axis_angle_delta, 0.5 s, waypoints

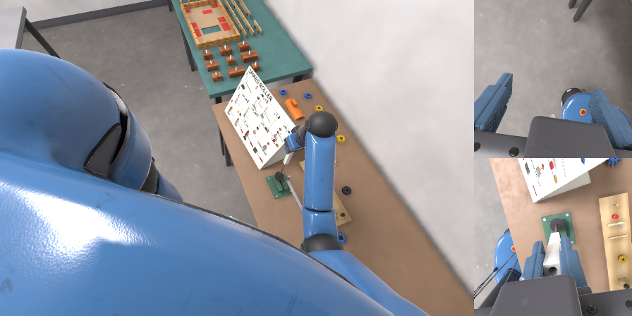R 504 54 1091, 16 20 -97, 76 -65 0, 19. L 182 517 1056, 40 15 -91, 34 -94 0, 94. Base. Camera 84 33 1747, 39 23 -89, 51 -86 0

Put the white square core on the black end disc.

right position: 0.1 0.0 -1.4; gripper: 1.3
left position: 0.0 0.0 0.0
base: 0.0 0.0 0.0
